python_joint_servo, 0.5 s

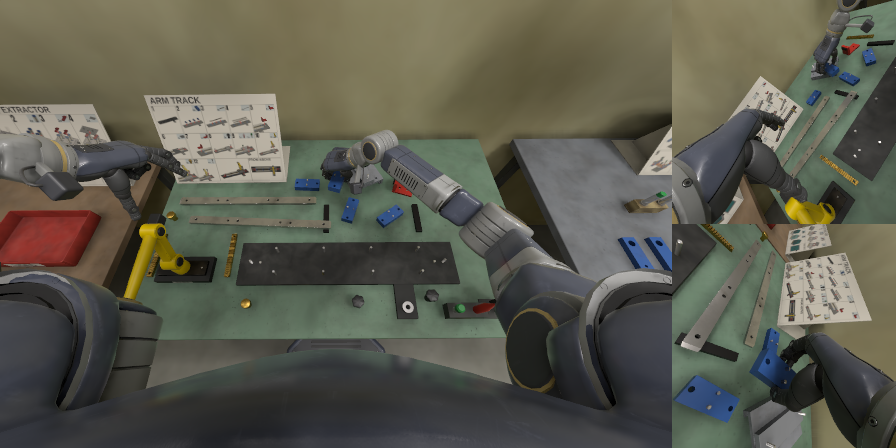R joints 18 52 -71 63 60 -49 -43, 592 -9 129, 25 -8 -96, 31 95 1, 35, tips 15 21 124, 24 71 125, 7 71 125, -10 42 56, -22 42 51. L joints 93 63 -59 116 84 -92 -12, 371 347 361, 0 0 -100, -91 42 0, 96, tips 15 12 123, 24 -105 124, 6 -106 125, -10 -40 66, -22 -39 60. Torso joints 753. Base. Head 0 62. Camera 92 -4 746, 47 0 -88, 0 -100 0
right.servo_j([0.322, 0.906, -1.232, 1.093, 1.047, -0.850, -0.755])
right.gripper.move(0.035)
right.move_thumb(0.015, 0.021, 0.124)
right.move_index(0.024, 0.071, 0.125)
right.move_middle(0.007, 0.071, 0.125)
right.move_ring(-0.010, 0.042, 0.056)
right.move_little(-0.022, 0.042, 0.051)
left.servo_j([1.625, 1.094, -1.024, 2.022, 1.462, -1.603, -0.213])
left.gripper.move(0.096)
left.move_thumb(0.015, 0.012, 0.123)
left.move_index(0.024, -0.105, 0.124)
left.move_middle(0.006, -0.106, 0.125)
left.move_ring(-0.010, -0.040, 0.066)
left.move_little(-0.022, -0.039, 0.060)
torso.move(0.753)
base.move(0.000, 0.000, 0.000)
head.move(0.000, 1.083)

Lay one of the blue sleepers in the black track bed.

right.servo_j([0.326, 0.905, -1.234, 1.102, 1.041, -0.854, -0.747])
right.gripper.move(0.020)
right.move_thumb(0.018, 0.044, 0.118)
right.move_index(0.023, 0.061, 0.122)
right.move_middle(0.006, 0.060, 0.121)
right.move_ring(-0.010, 0.043, 0.056)
right.move_little(-0.021, 0.042, 0.052)
left.servo_j([1.631, 1.092, -1.022, 2.026, 1.466, -1.605, -0.214])
left.move_index(0.023, -0.106, 0.124)
left.move_ring(-0.010, -0.040, 0.067)
left.move_little(-0.021, -0.039, 0.060)
base.move(0.001, 0.001, 0.000)
head.move(0.001, 1.081)
